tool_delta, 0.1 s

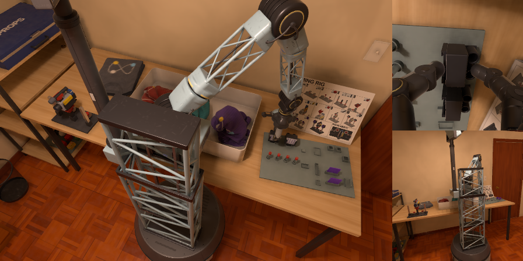R 433 1100 832, 1 100 4, 23 -4 97, 39, tips 0 -32 176, 30 125 157, 0 30 178, -30 124 157. Base. Camera 1181, 0 79 61, 100 0 0

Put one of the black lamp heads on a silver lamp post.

R500499503500500500490t500505500i500500500m500495500r500500500 B500500500
